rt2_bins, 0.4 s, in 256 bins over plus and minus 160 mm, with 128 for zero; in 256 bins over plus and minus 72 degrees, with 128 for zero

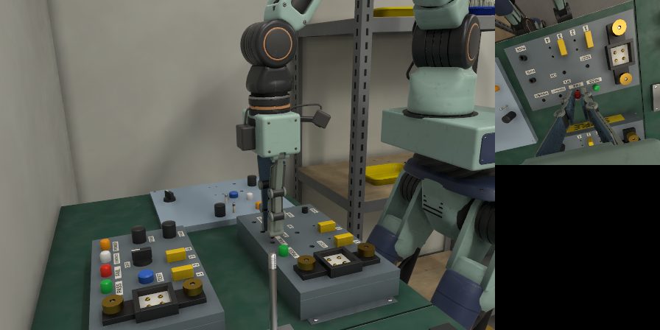R 475 122 70, 0 0 -100, 1 100 0, 14. Base. Camera 713 704 348, -31 -91 -28, -94 33 -3

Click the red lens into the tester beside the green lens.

0 128 128 125 128 128 128 254 128 128 128
